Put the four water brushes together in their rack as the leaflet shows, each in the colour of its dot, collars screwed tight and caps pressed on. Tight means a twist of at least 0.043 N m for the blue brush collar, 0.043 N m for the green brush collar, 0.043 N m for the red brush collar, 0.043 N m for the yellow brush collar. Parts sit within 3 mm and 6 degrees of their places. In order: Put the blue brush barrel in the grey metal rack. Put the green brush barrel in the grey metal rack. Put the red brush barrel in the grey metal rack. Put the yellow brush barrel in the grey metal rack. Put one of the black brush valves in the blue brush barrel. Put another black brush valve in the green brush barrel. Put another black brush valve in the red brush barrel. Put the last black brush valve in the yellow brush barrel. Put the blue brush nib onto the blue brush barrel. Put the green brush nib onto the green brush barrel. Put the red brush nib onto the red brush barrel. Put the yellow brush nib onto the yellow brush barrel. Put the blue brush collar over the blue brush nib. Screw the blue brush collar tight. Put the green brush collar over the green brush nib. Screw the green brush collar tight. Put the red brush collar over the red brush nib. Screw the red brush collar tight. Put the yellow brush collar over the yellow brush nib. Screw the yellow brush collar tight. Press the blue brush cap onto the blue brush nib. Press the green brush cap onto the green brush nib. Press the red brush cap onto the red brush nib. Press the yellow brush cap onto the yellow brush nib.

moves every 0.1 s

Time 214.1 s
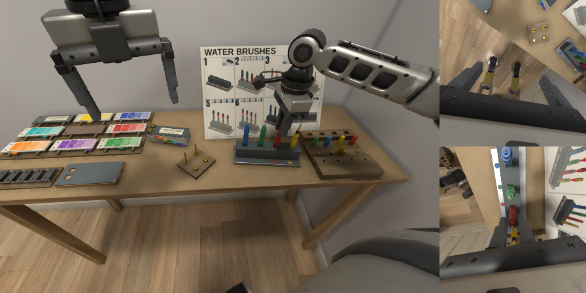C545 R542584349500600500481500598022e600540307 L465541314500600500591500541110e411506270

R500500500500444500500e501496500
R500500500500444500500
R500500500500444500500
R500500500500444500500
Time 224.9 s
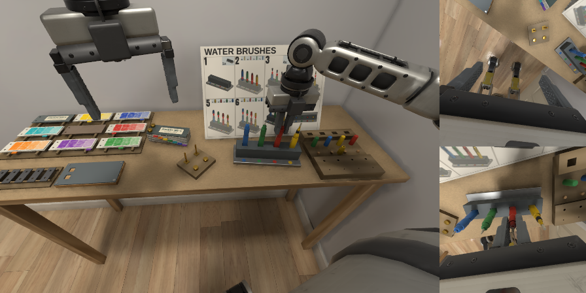C545 R543584349500600500600500497013e600540307 L465541314500600500591500541110e411506269

R500501500500553500500
R500501500500553500500e499498501
R500500500499553500500
R500500500500553500500
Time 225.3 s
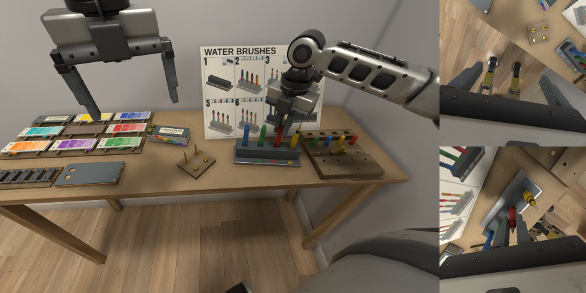C545 R542585349500600500569500428014e600540307 L465541314500600500591500541110e411506269

R500500499500554500500
R500500499500554500505
R501500500500550500500
R500500500500532500505
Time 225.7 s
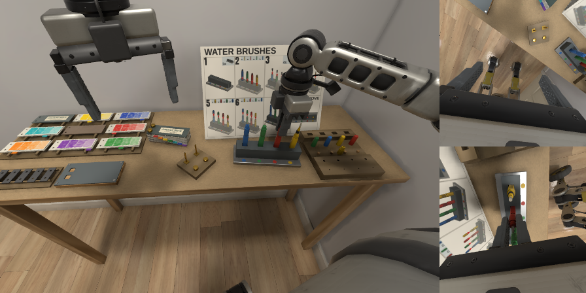C545 R543585349500600500503500400014e600541307 L465541314500600500591500541110e411506269

hold
R500500500
R500500500500501500500
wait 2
R500500500500500500514
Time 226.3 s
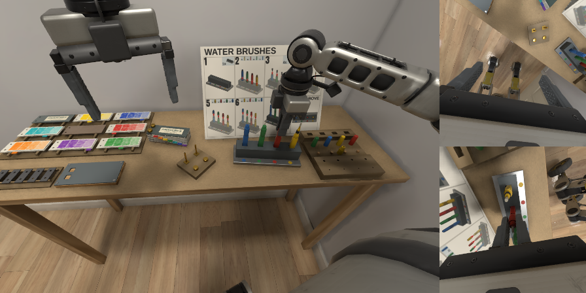C545 R542585349500600500499500400019e600541307 L465541314500600500591500541110e411506269

R500500500500500500510
hold
R500495500
R500488500500499500500
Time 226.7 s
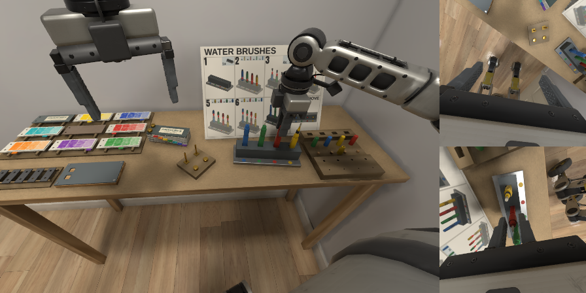C545 R543583349500600500499500400024e600541307 L465541314500600500591500541110e411506269

R501481500500493500500
R503476500500486500500
R507475500500483500500
R511476500500481500500
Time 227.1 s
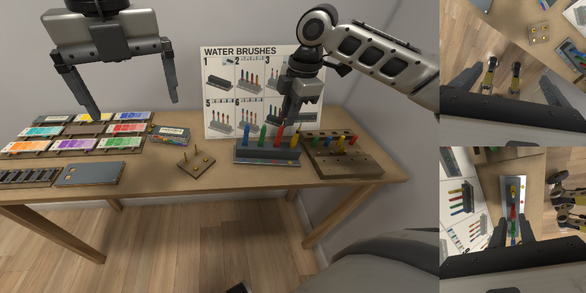C545 R545573349500600500519500402024e600539307 L465541314500600500591500541110e411506269

R518482500500481500500
R524489501500481500500
R527497500499481500500
R527504500499481500500
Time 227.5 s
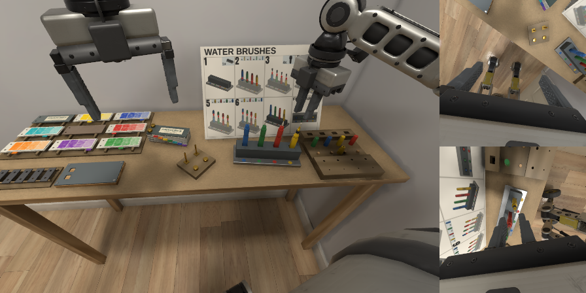C545 R555570349500600500546500411024e605536303 L465541314500600500591500541110e411506270

R527509500500481500500
R526511500501481500500
R525513500500481499500
R525514501500481499500
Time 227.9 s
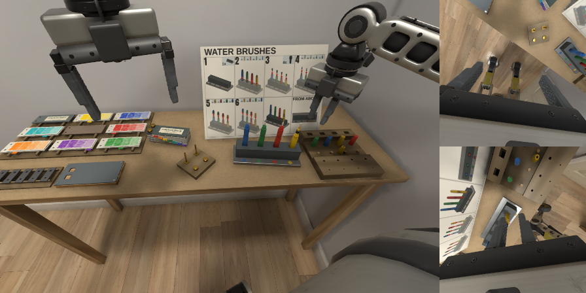C545 R566575349500600500569500428024e611533295 L465541314500600500591500541110e411506270

R524515501500481500500
R524515500500480500500
R523516500500480500500
R523517500500481500500
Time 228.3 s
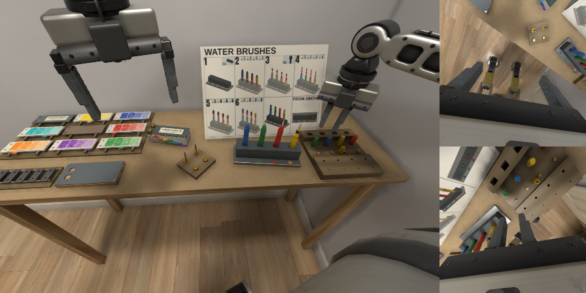C545 R576581349500600500587500451024e614530289 L465541314500600500591500541110e411506269

R523517500500481500500
R523517501500481500500
R522517501500481500500
R522517500500481500500
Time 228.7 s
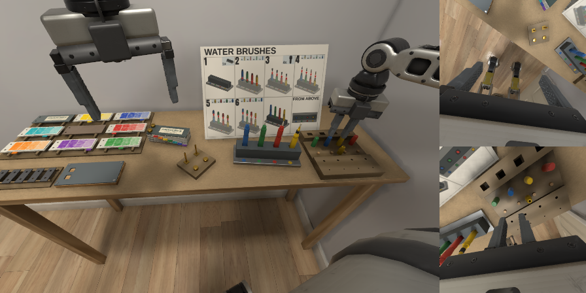C545 R586589350500600500597500477024e616527285 L465541314500600500591500541110e411506269

R523517500501481500500
R522517500500481500500
R519513500500484500500
R515509500500488499500
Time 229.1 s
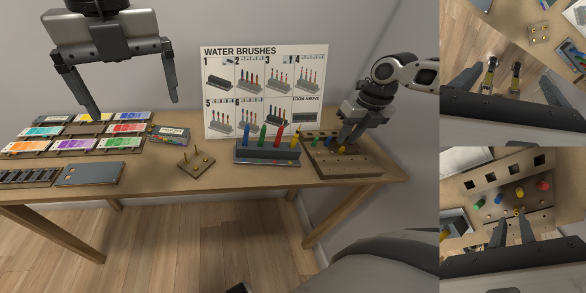C545 R595595350500600500600500502024e617526283 L465541314500600500591500541110e411506269

R509505500500493499500
hold
hold
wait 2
R499505500
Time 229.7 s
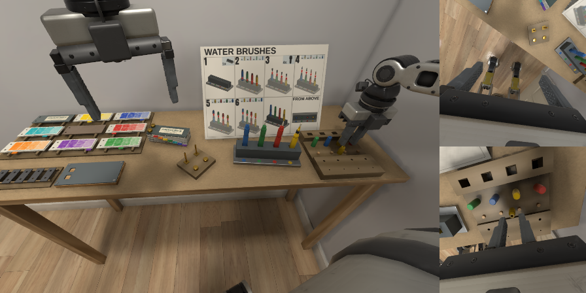C545 R596596350500600500600500506024e617526283 L465541314500600500591500541110e411506269

R499511500
R500517500
R500519500
R500515500
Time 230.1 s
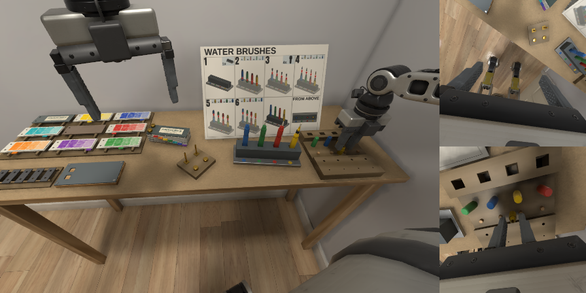C545 R596602350500600500600500506024e617527284 L465541314500600500591500541110e411506269

R500510500
hold
hold
hold
R500500500500500500476
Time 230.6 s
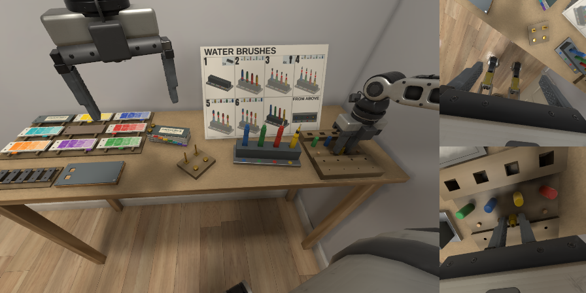C545 R596605350500600500600500506024e617527284 L465541314500600500591500541110e411506269

hold
hold
hold
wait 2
R500495500
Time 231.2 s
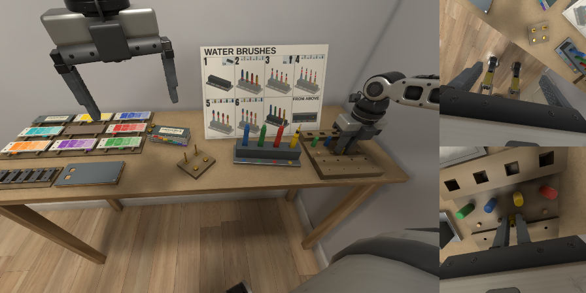C545 R596605350500600500600500506013e617527284 L465541314500600500591500541110e411506269

R499490500500499500500
R496485500501494500500
R491482500500487500500
R487480500500483500500
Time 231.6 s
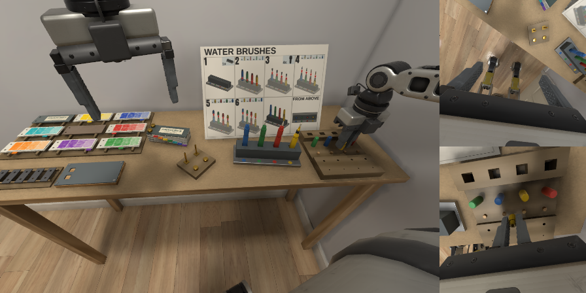C545 R593598350500600500598500519013e617526283 L465541314500600500591500541110e411506270

R485481500500482500500
R484482499500483500500
R483482499499483500500
R483482499499482500500
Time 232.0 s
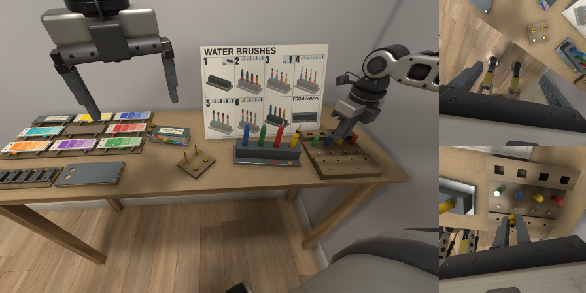C545 R586590349500600500590500544013e617527284 L465541314500600500591500541110e411506270

R483482499500482500500
R483482499500482501500
R482483499500482500500
R482483500500482500500
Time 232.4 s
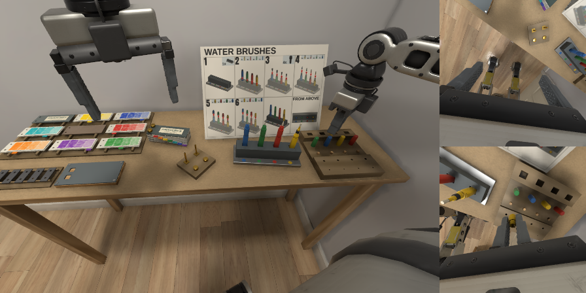C545 R579583349500600500575500567013e616528286 L465541314500600500591500541110e411506270

R482483500500483500500
R482484499500483500500
R481485499500482500500
R480485500499482500500
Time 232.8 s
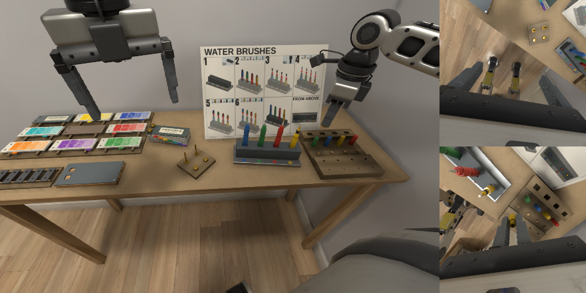C545 R571575349500600500554500584013e614530290 L465541314500600500591500541110e411506270

R480485499499482500500
R480486499500482500500e492503513
R479488499500483500500e492502514
R477491499500483500500
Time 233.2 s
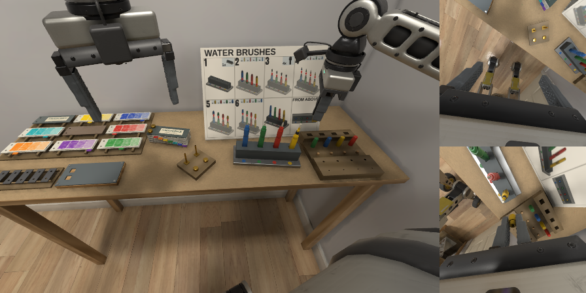C545 R562570348500600500531500595013e610533296 L465542314500600500591500541110e411506270

R477495499500483500500
R482501500500485500500
R488506500500489500500
R494506500500494501500
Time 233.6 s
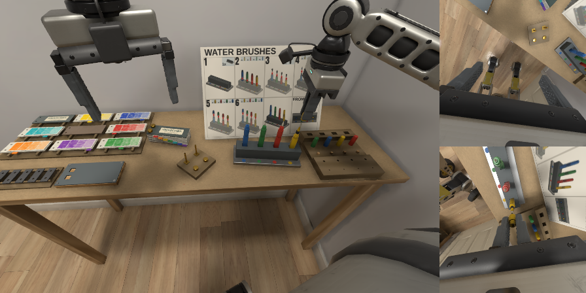C545 R555571348500600500511500599013e606535301 L465542314500600500591500541110e411506269

R498502500
R500500499500500500500
hold
hold
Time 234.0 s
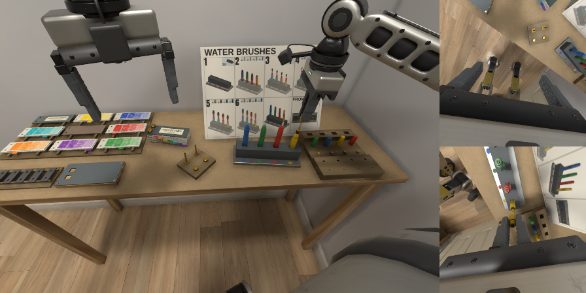C545 R554571348500600500511500599013e606535301 L465542314500600500591500541110e411506269

R500502500
R500505500
R500506500
R500506500
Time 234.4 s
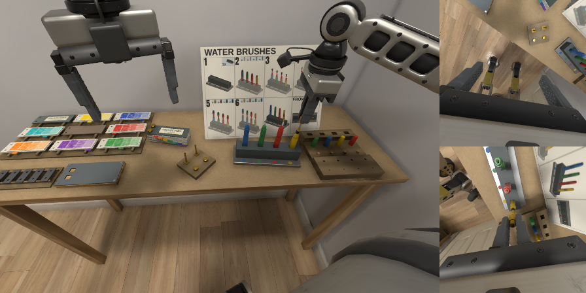C545 R554573348500600500511500599013e606535301 L465542314500600500591500541110e411506269

R500506500
R500506500
R500505500
R500505500
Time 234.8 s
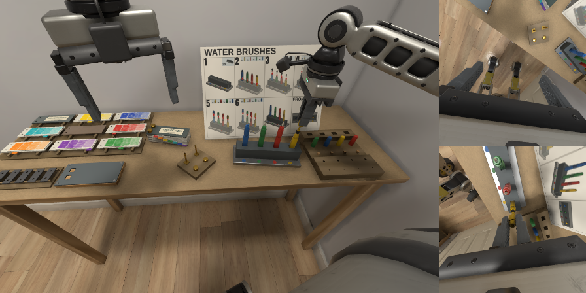C545 R554575348500600500511500599013e607536300 L465542314500600500591500541110e411506269

R500506500
R500506500
R500506500
R500506500
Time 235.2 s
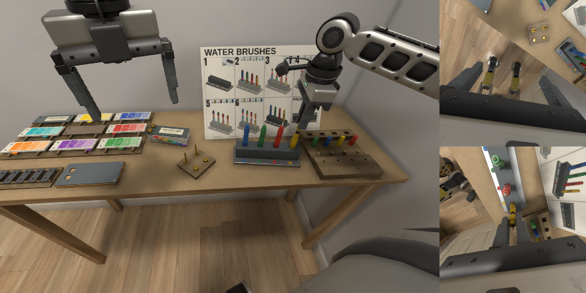C545 R554578348500600500511500599013e607536300 L465542314500600500591500541110e411506269

R500506500
R500506500
R500506500
R500505500
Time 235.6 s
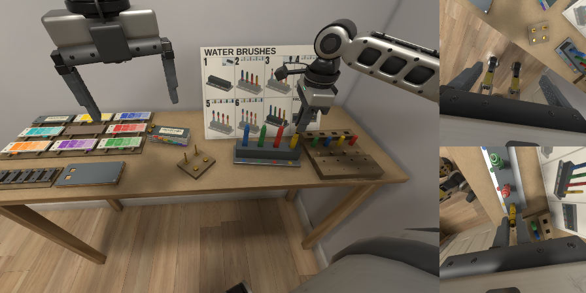C545 R554580348500600500511500599013e607536300 L465542314500600500591500541110e411506270

R500506500
R500506500
R500506500
R500505500
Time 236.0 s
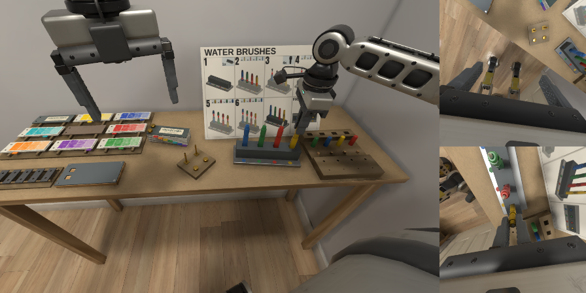C545 R555583348500600500511500599013e607537300 L465542313500600500591500541110e411506270

R500500500
hold
hold
hold
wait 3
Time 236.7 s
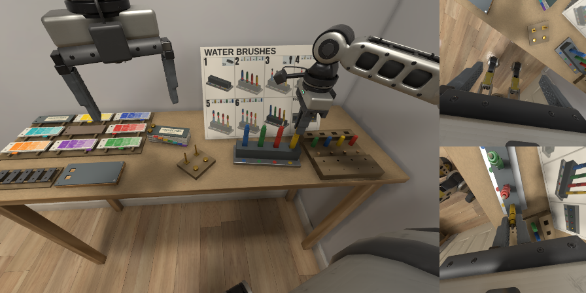C545 R555582348500600500511500599013e607537299 L465542314500600500591500541110e411506269

R500498500
R500497500
hold
hold
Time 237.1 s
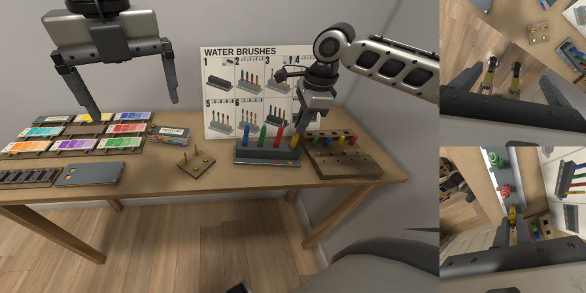C545 R554581348500600500511500599013e607536300 L465542314500600500591500541110e411506269

R500502500
R500505500
R500506500
R500505500
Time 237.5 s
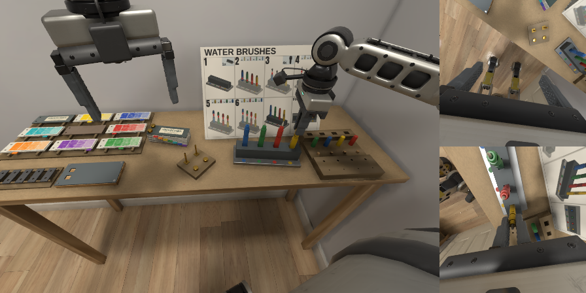C545 R554583348500600500511500599013e607537300 L465542314500600500591500541110e411506269

hold
hold
hold
R500502500500521500500
R500502500500543500500
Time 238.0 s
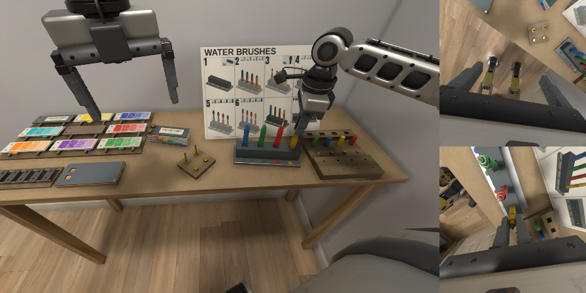C545 R554583348500600500531500595013e607537300 L465542314500600500591500541110e411506270

R500502500500552500500
R500502500500553500500
R500502500500553500500
R500502500500553500500
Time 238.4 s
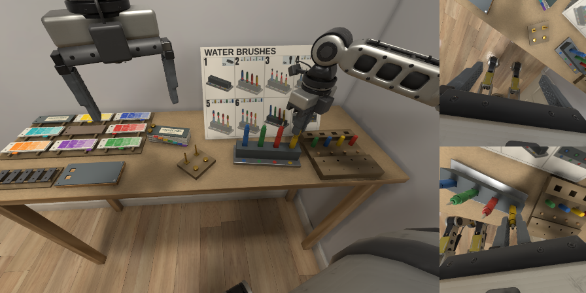C545 R554583348500600500589500547013e607537300 L465542314500600500591500541110e411506270

R500502500500553500500
R500502500500552500500
R501502500500552500500
R501502500500553500500
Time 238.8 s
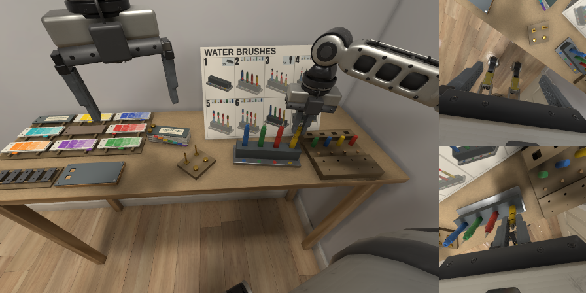C545 R554583348500600500596500472013e607538300 L465542314500600500591500541110e411506270

R501502500500553500500
R501502500500553500500
R501502500500553500500e500498500
R501502500500553500500
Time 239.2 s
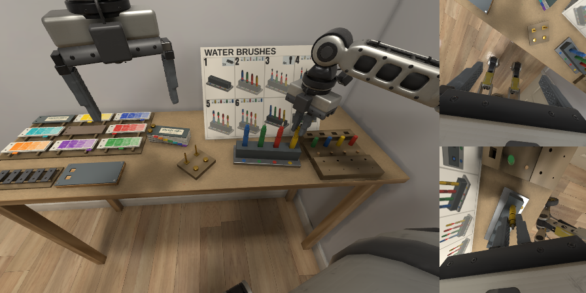C545 R554584348500600500549500413013e607538300 L465542314500600500591500541110e411506270

R501502500500553500500
R501502500500553500500
R501502500499553500500
R501502500499550499514
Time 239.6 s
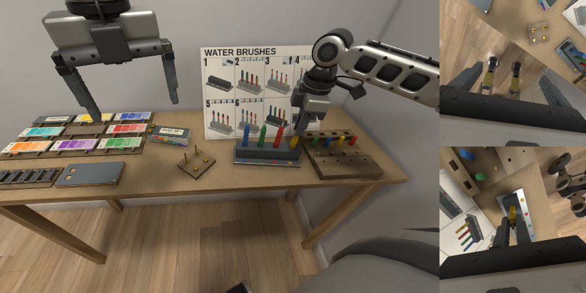C545 R554584348499600500474500403013e607538299 L465542314500600500591500541110e411506270

R501502500500532499509
hold
hold
R500500500500496500500
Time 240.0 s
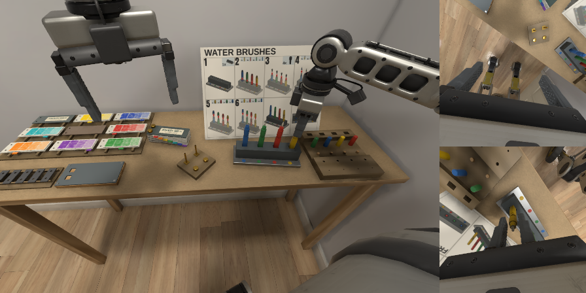C545 R555584348500600500457500410022e607538299 L465542314500600500591500541110e411506270

R500500500500477500500
R500500500500456500500
R500500500500446500500
R500500500500444500500e501496500
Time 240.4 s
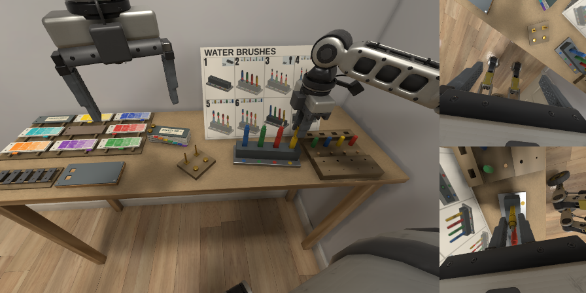C545 R555584348500600500519500402022e607538299 L465542314500600500591500541110e411506270

R500500500500444500500
R500500500500444500500
R499500499500444500500
R499500500500444500500
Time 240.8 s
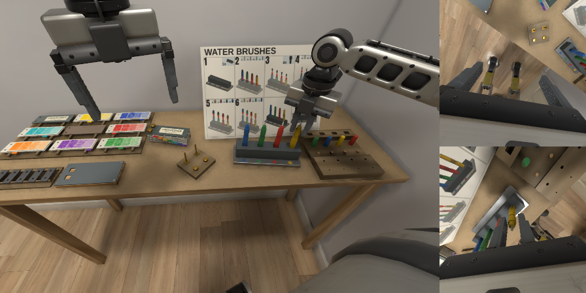C545 R554584348500600500585501448022e607537299 L465541314500600500591500541110e411506269

R500500500500444500500
R500500500500443499500
R500500500500443499500
R500500500500444500500
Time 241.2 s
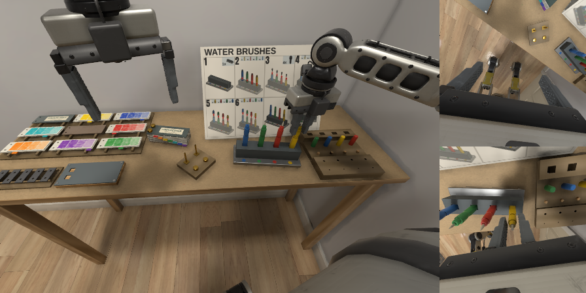C545 R554584348500600500596500529022e607537300 L465541314500600500591500541110e411506269

R500500500500444500500
R500500500500444500500
R500500500500444500500
R500500500500444500500
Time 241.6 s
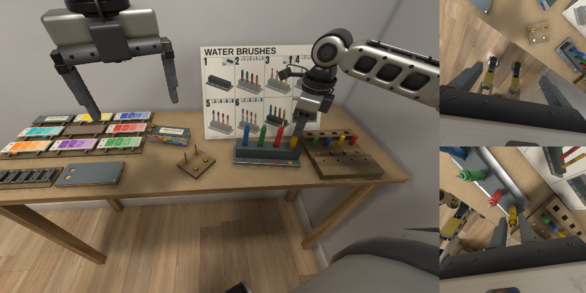C545 R554584348500600500544500590022e607537299 L465541314500600500591500541110e411506269

R500500500500444500500
R500501500500444499500e501496500
R500500500500444499500
R500499500500444500500
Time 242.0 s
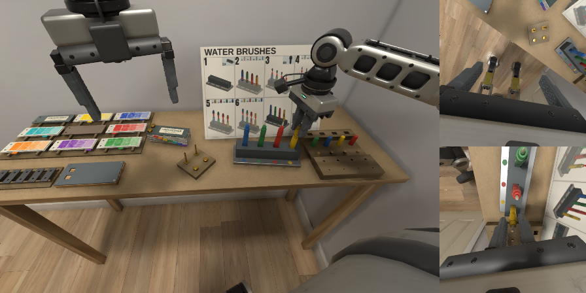C545 R554584348500600500463500593022e607536300 L465541314500600500591500541110e411506269

R500500500500444500500
R500500500500444500500
R500500500500443500500
R500500500500443500500
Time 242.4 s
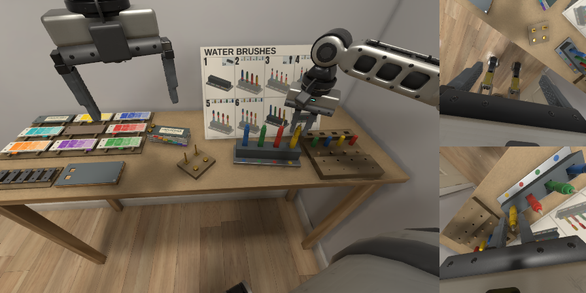C545 R554584348500600500406500535022e607537300 L465541314500600500591500541110e411506269

R500500500500444500500
R500500500500444500500
R500500500500444500500
R500500500500448500500
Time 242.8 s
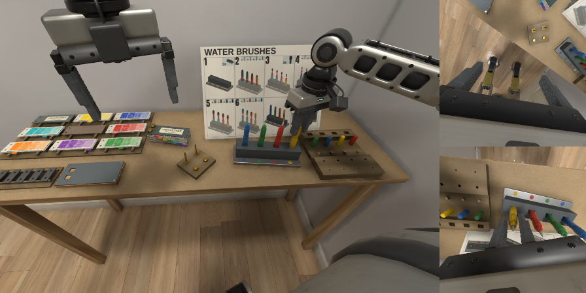C545 R555584348500600500411500455022e607537300 L465541314500600500591500541110e411506269

R500500500500467500500
R500500500500488500500
R500500500500498500500
R500500500500500500478
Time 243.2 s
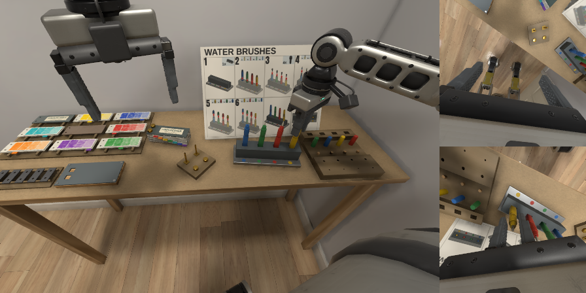C545 R554584348500600500422500438022e607537300 L465541314500600500591500541110e411506269

hold
hold
hold
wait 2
R500501500500523500500
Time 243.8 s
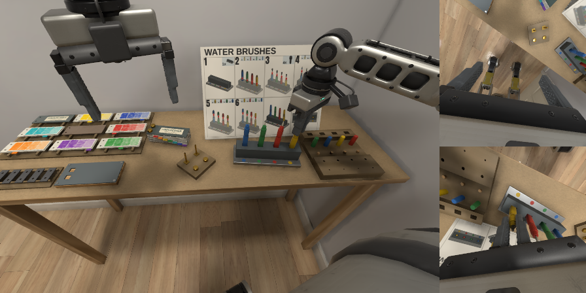C545 R554584348500600500419500441013e607537300 L465541314500600500591500541110e411506269

R500501500500546500500
R500501500500556500500
R500501500500556500500
R500501500500556500500
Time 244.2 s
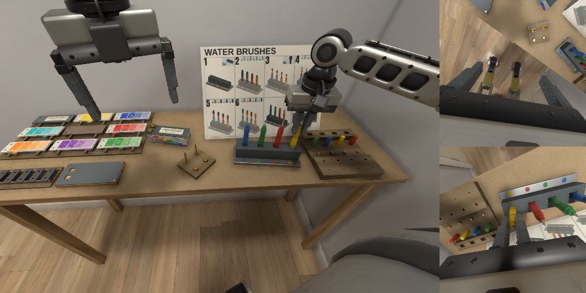C545 R554584348500600500402500518013e607537300 L465541314500600500591500541110e411506270

R500501500500556500500e500498500
R501501500500556500500
R501500500500556500500
R501501500500556500500
